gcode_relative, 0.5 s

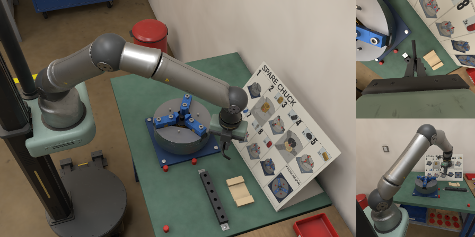R 529 -359 144, -1 0 -100, 83 -56 -1, 7. Base. Camera 156 -967 1140, 21 59 -78, 95 -31 1

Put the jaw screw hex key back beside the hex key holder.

G91 G1 X10.3 Y-98.7 Z-58.4 A-14.4 B-22.0 C31.1 S0.4
